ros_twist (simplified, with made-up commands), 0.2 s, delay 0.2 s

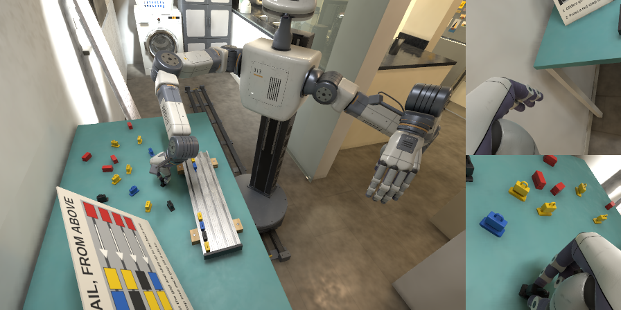R 603 -142 26, 0 0 -100, -2 -100 0, 2, tips 15 32 125, 16 56 126, 6 44 74, -10 41 65, -21 39 59. L 407 463 240, 0 0 -100, -100 0 0, 96, tips 15 12 123, 21 -106 124, 4 -106 125, -13 -107 122, -28 -104 102. Base. Camera 973 347 663, -66 -37 -66, -54 84 7

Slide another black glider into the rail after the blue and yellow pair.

right_twist: {linear: {x: -0.071, y: -0.011, z: 0.125}, angular: {x: 0.00, y: 0.00, z: 0.32}}
right_gripper: {position: 0.000}
right_thumb: {thumb_x: 0.000, thumb_y: 0.007, thumb_z: -0.001}
right_index: {index_x: 0.001, index_y: -0.010, index_z: 0.002}
right_middle: {middle_x: 0.000, middle_y: 0.001, middle_z: -0.014}
right_ring: {ring_x: 0.000, ring_y: 0.000, ring_z: -0.012}
right_little: {little_x: 0.004, little_y: 0.005, little_z: -0.006}
left_twist: {linear: {x: 0.000, y: 0.000, z: 0.000}, angular: {x: 0.00, y: 0.00, z: 0.00}}
left_gripper: {position: 0.096}
left_thumb: {thumb_x: 0.000, thumb_y: 0.000, thumb_z: 0.000}
left_index: {index_x: 0.000, index_y: 0.000, index_z: 0.000}
left_middle: {middle_x: 0.000, middle_y: 0.000, middle_z: 0.000}
left_ring: {ring_x: 0.000, ring_y: 0.000, ring_z: 0.000}
left_little: {little_x: 0.000, little_y: 0.000, little_z: 0.000}
cmd_vel: {linear: {x: 0.000, y: 0.000}, angular: {z: 0.00}}
